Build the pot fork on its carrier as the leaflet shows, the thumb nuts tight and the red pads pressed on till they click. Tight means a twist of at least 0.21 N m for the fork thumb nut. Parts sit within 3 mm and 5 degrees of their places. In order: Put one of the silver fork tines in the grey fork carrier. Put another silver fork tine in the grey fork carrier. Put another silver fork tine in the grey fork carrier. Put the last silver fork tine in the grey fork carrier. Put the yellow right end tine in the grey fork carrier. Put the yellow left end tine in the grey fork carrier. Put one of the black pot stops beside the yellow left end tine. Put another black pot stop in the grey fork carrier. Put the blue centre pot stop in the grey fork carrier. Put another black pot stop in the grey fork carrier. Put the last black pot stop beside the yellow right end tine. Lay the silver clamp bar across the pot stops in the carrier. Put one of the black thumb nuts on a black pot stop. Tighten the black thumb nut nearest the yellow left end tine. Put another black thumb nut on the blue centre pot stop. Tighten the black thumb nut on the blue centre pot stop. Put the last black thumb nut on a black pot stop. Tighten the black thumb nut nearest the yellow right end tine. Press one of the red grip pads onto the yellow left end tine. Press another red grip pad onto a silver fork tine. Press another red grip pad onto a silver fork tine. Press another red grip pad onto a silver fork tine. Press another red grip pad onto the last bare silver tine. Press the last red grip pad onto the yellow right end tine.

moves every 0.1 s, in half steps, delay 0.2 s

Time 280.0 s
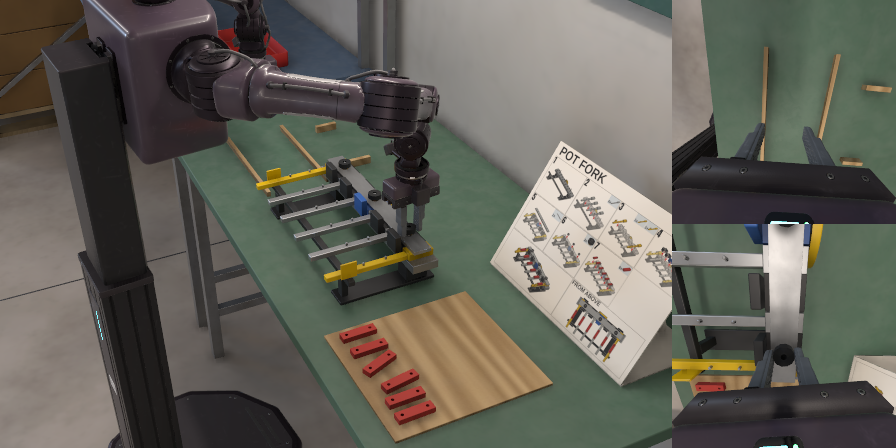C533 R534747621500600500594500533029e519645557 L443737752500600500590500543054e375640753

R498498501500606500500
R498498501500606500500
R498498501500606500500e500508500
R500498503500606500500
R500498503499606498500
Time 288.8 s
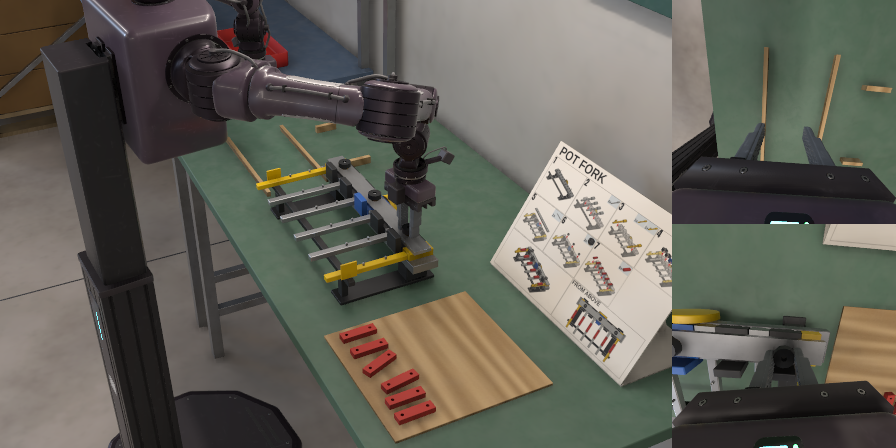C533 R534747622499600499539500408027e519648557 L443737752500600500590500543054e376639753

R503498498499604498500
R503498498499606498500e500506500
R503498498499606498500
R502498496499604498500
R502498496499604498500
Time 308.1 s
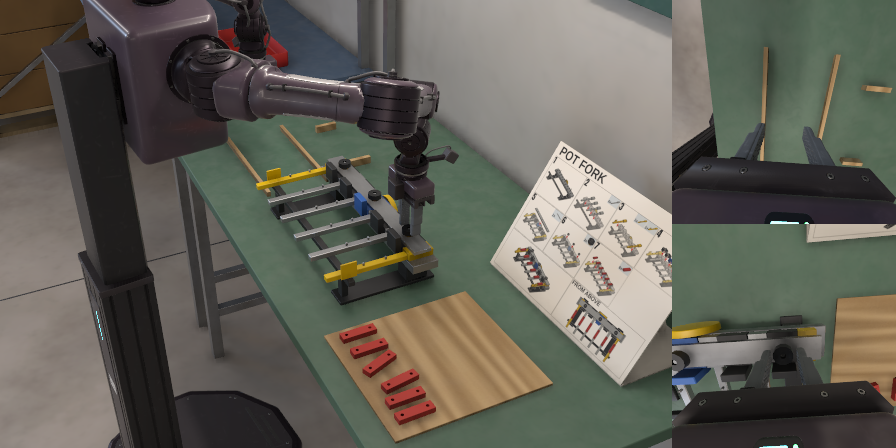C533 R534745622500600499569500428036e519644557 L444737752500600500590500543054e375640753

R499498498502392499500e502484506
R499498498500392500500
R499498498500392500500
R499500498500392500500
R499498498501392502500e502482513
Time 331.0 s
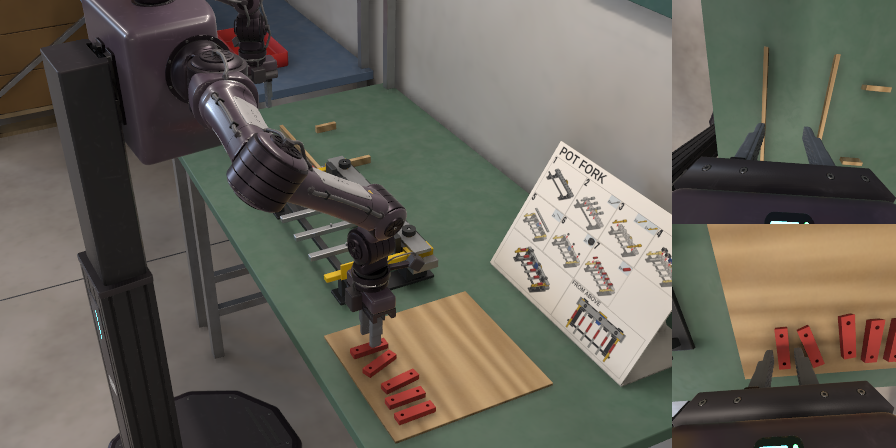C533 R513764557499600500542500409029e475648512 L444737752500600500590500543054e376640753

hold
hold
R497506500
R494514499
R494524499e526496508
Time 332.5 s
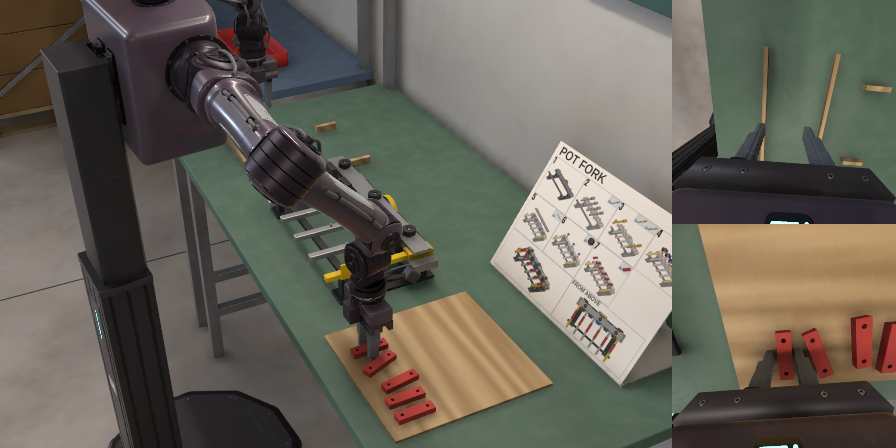C533 R511771557500600500543500410029e481647515 L444737752500600500590500543054e376640753

hold
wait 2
R497494502
R496484508
R493462525
R488438545
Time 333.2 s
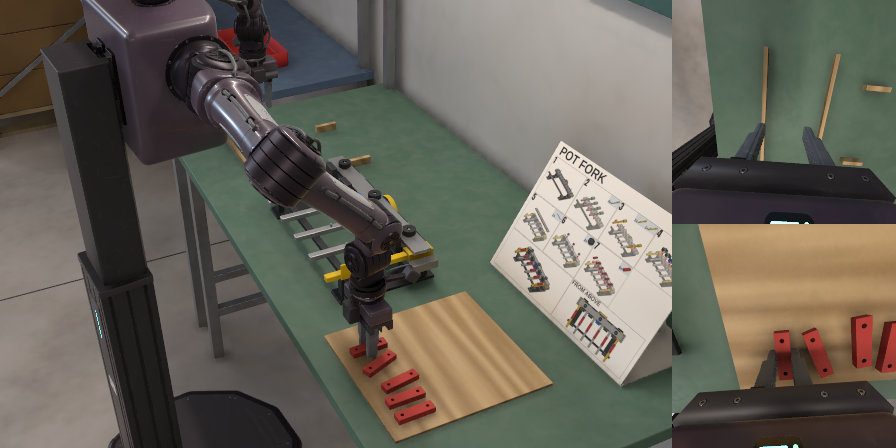C533 R511770558500600500543500410019e480647515 L444737752500600500590500543054e376640753

R481416573501502502500
R475404592
R472410602
R472428604
R473456606
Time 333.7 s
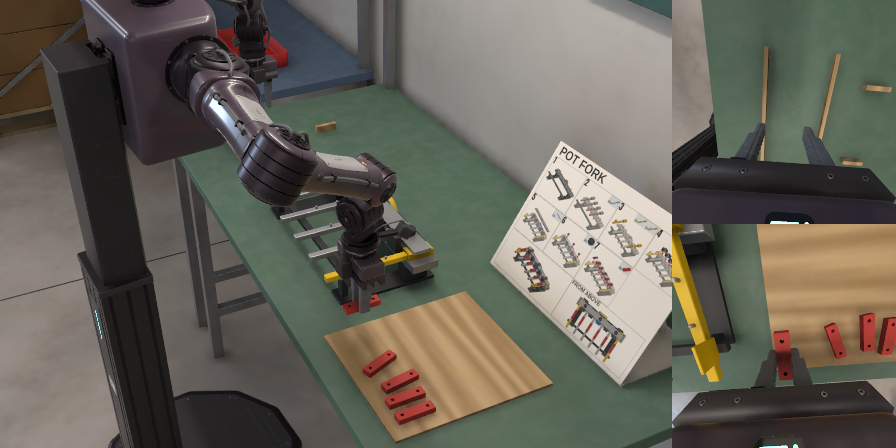C533 R506748579500600501542501409019e482647516 L443737752500600500590500543054e376640753

R475478605
R472492604e607508600
R472498604e600502618
R472498604
R470498605e572494633
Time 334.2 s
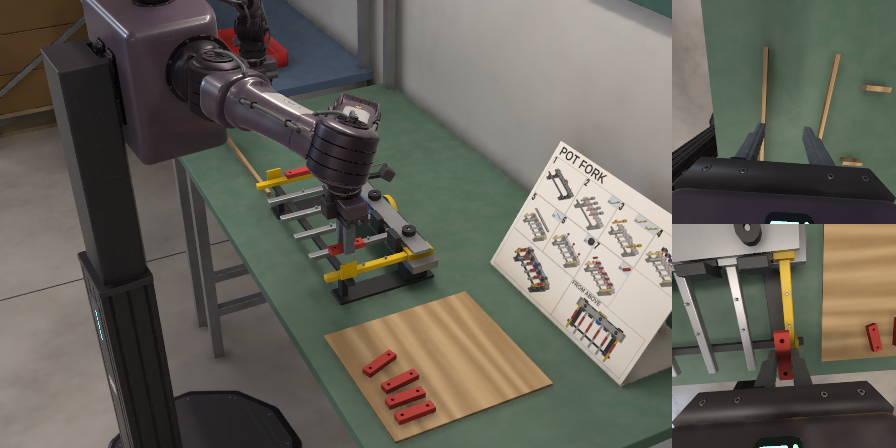C533 R500742605500600500542500409019e510649539 L444737752500600500590500543054e376640753

R470498605e559474643
R473498603e540480637
R472498602e523484634
R472498602e510482626
R475498602e498492617
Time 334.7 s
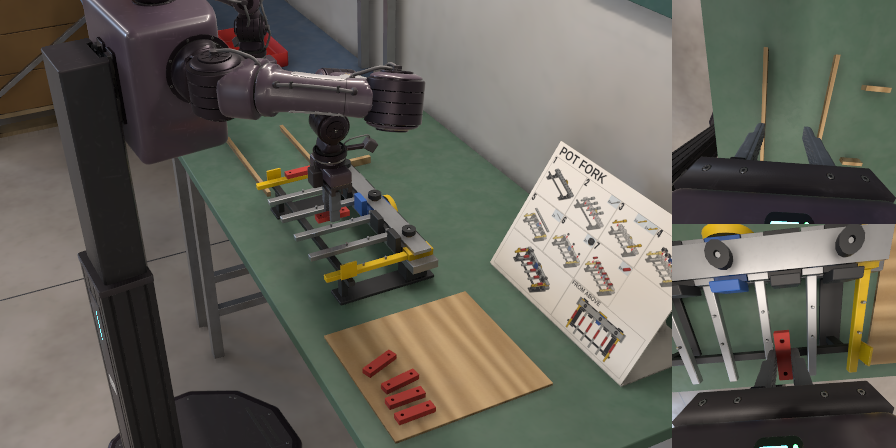C533 R492742634500600500542500409019e523645577 L444737752500600500590500543054e375640753

R472498602500502500500e489502611
R473500599 Le506502501
R476500596
R479504580
R483510559
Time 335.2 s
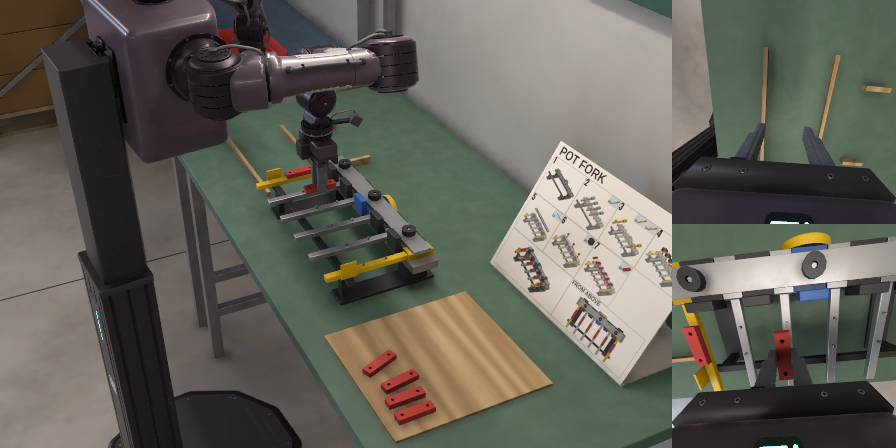C533 R485742663500600499541499409019e519646607 L443737752500600500590500543054e375640753

R491524531
R495534511
R498528501
R502514499
R500506497
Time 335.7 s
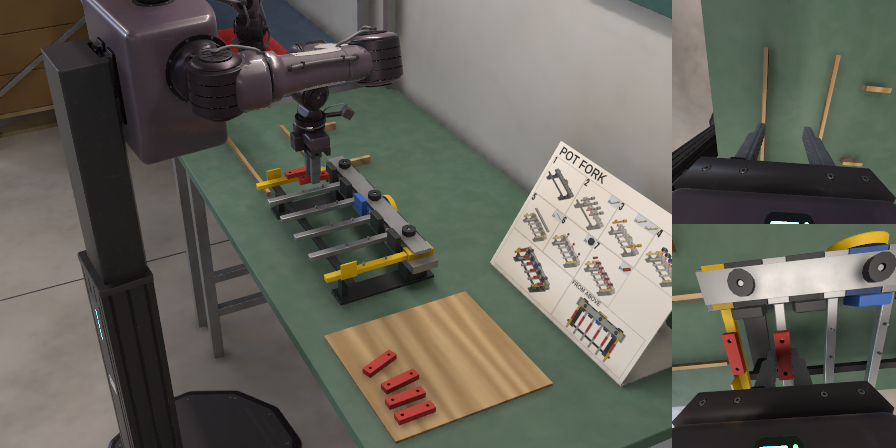C533 R482748675500600499541500409019e516650616 L443737752500600500590500543054e375640753

hold
R498498497
hold
hold
hold
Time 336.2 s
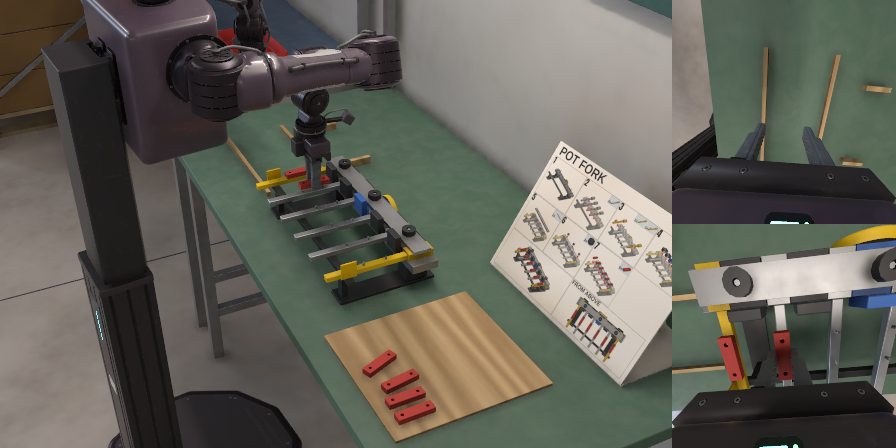C533 R482749675500600500541500409019e516651616 L443737752500600500590500543054e375640753

R499498496
R501498494
hold
R499500496
hold
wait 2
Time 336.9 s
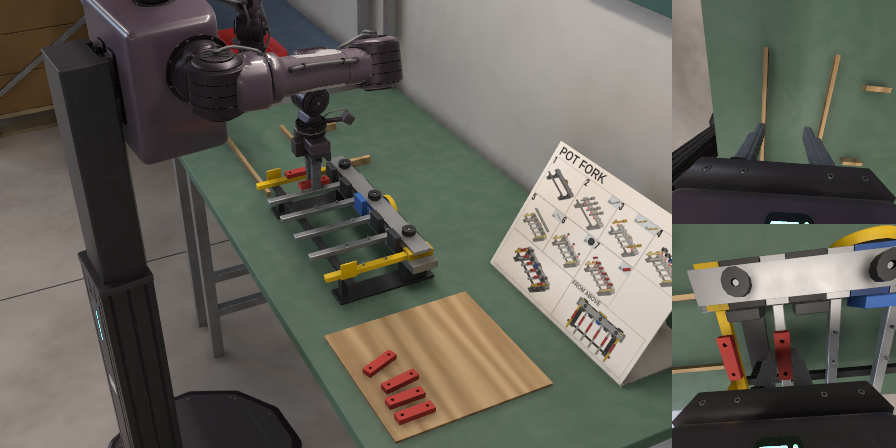C533 R482749675500600500541500409019e516651616 L443737752500600500590500543054e375640753

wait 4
R498498497
R496498498
R496502498
R496506498502498499500
R498514497
R498522497
R499522498
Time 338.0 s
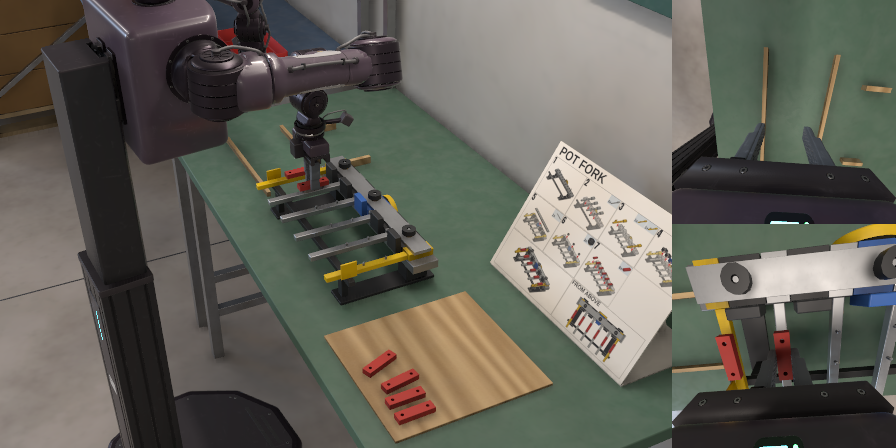C533 R482751675500600500542500409019e516652616 L443737752500600500590500543054e375640753

R499520498
R499520496
hold
hold
hold
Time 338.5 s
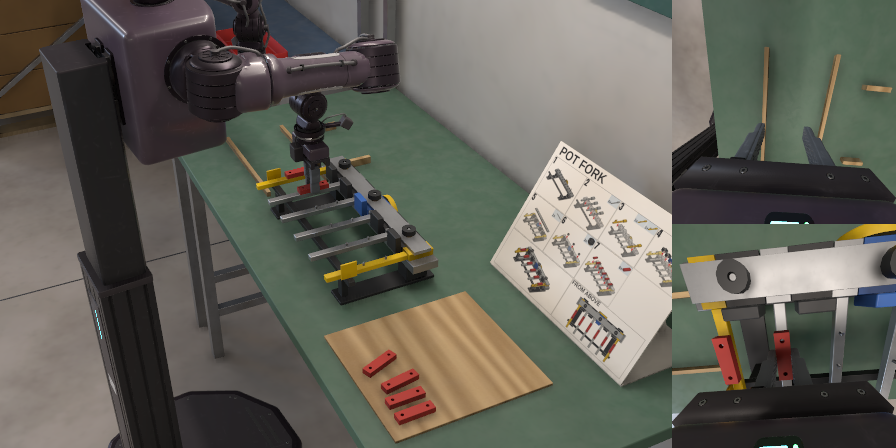C533 R482752675500600501542500409019e515653617 L443737752500600500590500543054e376640753

hold
R499514496
R499508496
R499500496
R499494496
hold
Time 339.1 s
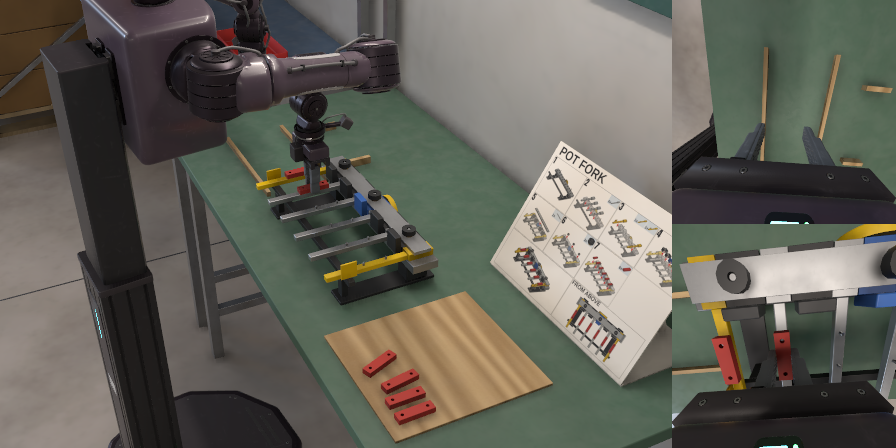C533 R482752675500600501542500409019e515653617 L443737752500600500590500543054e376640753

R498492497
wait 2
R498502497
R498508497500500500519e496500508
R499510496
hold
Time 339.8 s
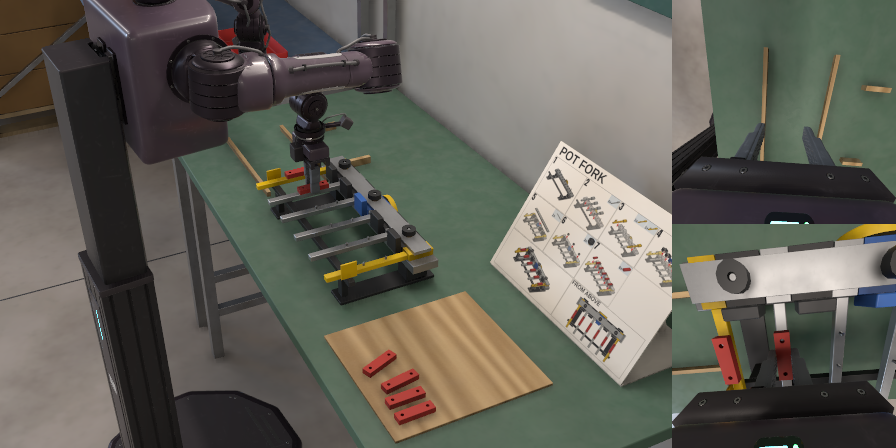C533 R482752675500600501542500409019e515652617 L444737752500600500590500543054e375640753

hold
hold
hold
hold
R498498497
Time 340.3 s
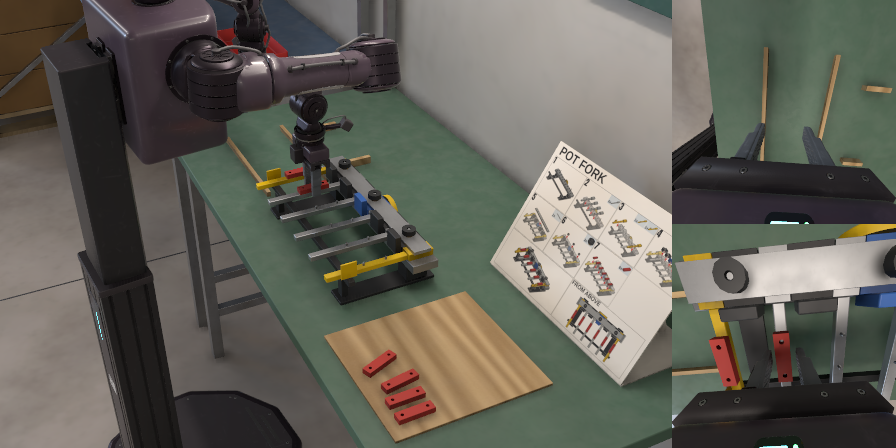C533 R482754675500600500542500409038e515653617 L444737752500600500590500543054e375640753

hold
hold
hold
R500490497
R499480496498500501503
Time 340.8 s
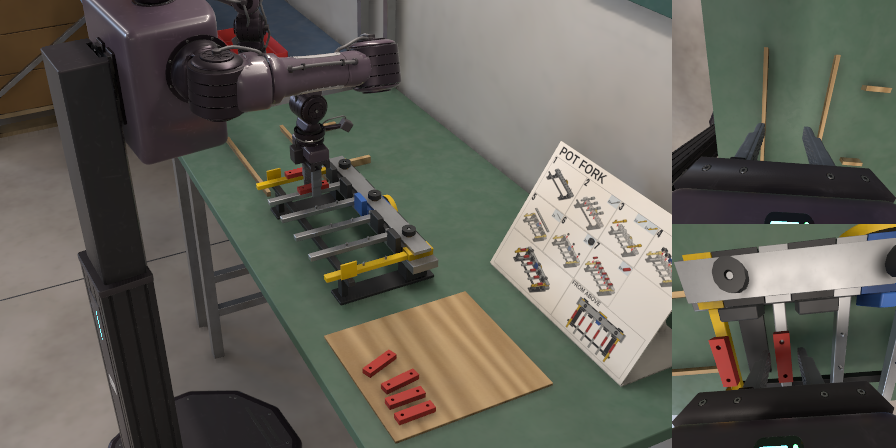C533 R482754675500600500542500409038e515653617 L443737752500600500590500543054e375640753

R501464487
R506452474
R513460449500496500500
R519478424500494500500
R524492406500492500500
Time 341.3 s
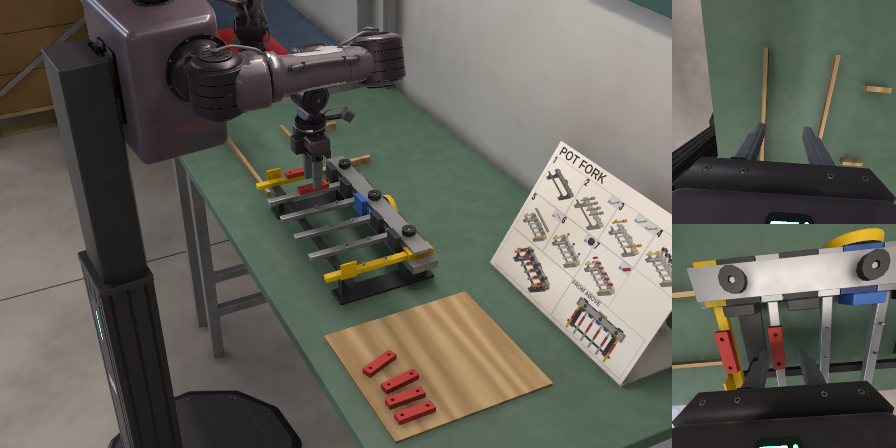C533 R483745669500600500543500410041e518647611 L443737752500600500590500543054e375640753

R525498395500492500500
R526498392500492500500e516484399
R525498395500490500500
R525500395498490501500
R526500392498492501500
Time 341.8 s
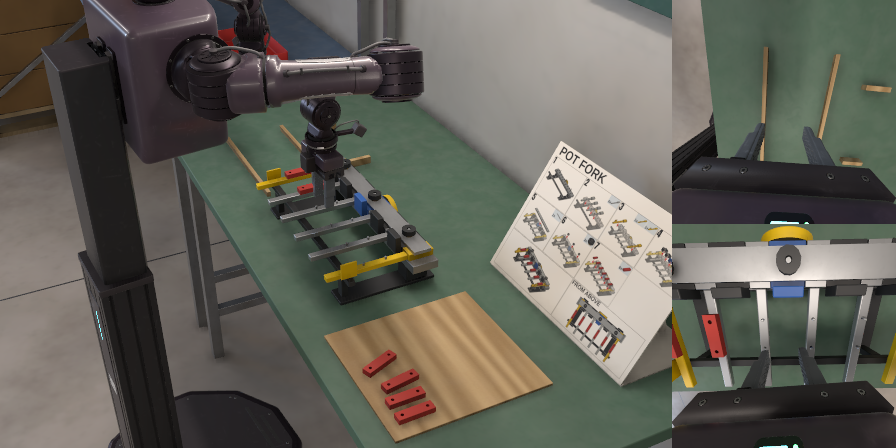C533 R491743639500600500551500414041e524644583 L444737752500600500590500543054e376639753

R526500392500492500500
R527500394500492500500
R527500394500492500500
R526500392500492500500
R526498392500492500500
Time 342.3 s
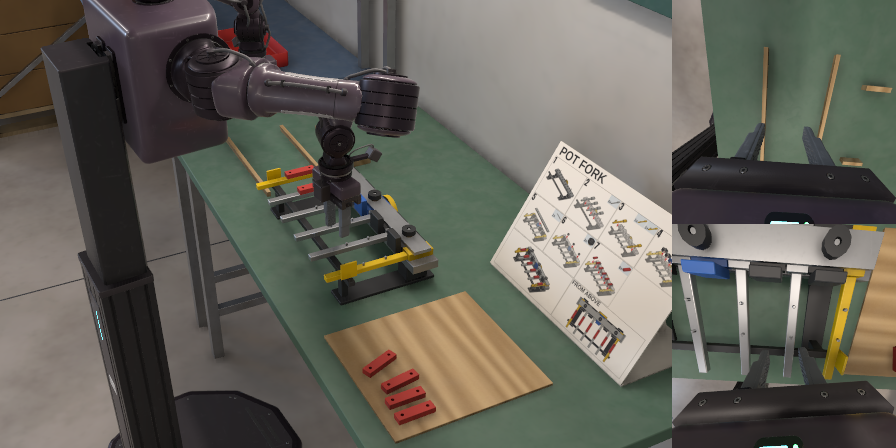C533 R498743613499600500557500418041e515643548 L444737752500600500590500543054e375639753

R525500395499492498500
R525500395499490498500
R525500395498490501500
R526500392498492501500
R525500395500492500500
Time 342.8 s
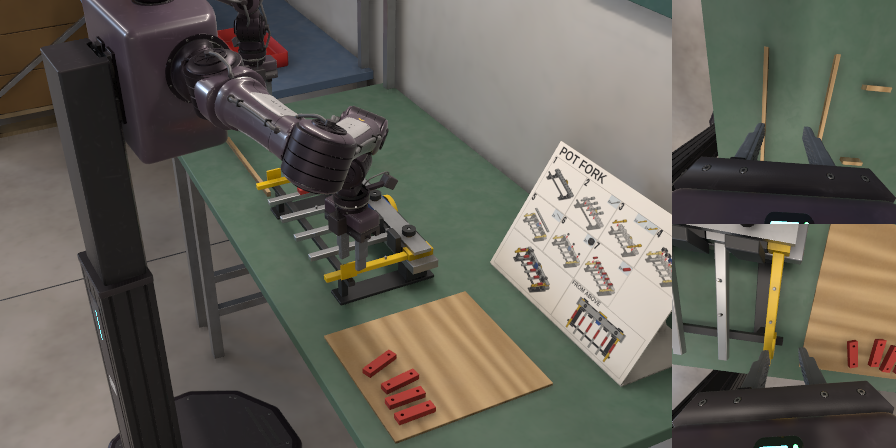C533 R507743581499600500564501423041e486648518 L443737752500600500590500543054e376639753

R525506395499492498500e421492469
R525516395499490498500e441484483
R523536402498490501500e460496489
R522556415500494500500
R515566439499496498500
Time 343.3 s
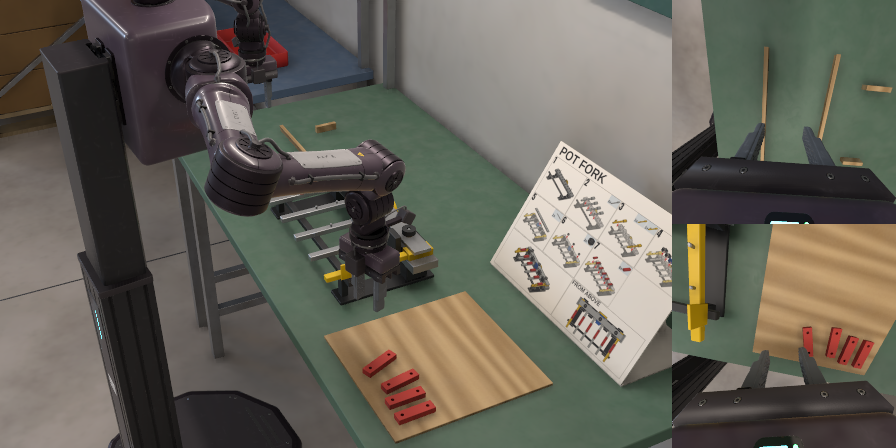C533 R514749553499600500570501429041e465648510 L443737752500600500590500543054e376640753

R507566463499496498500
R503550483
R499530496
R496512501
R497502502
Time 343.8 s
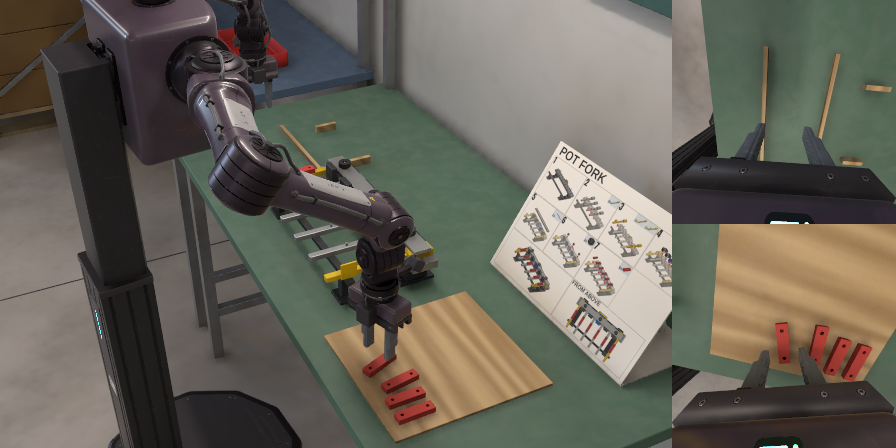C533 R516763546499600500572500430041e469648511 L444737752500600500590500543054e376640753

hold
hold
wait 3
R497498502
hold
hold
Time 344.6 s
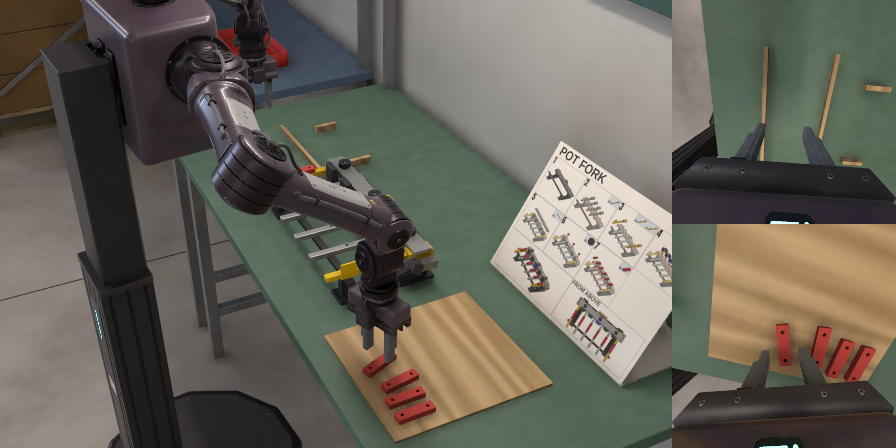C533 R516763546499600500572500430041e470648511 L444737752500600500590500543054e376640753

hold
R500506500
R500514500
R498526501
R500534503502502499500e537494510
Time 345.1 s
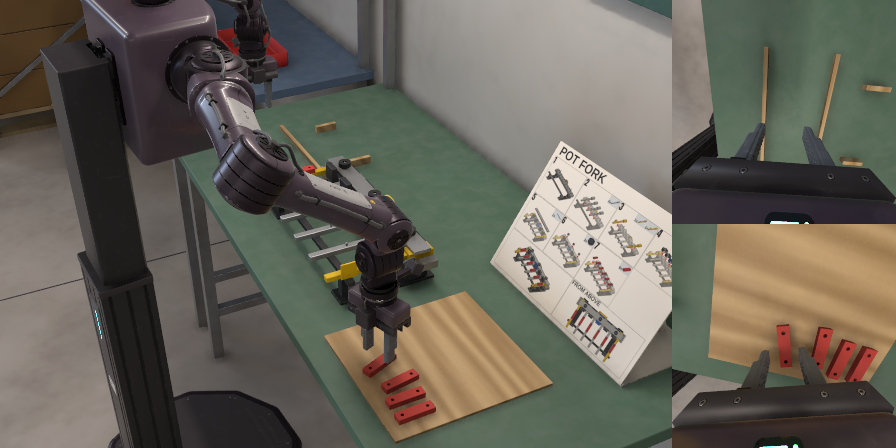C533 R516766546499600500571500430041e471648511 L444737752500600500590500543054e376640753

R500528500e535492511
R497516500
R497506500
hold
hold
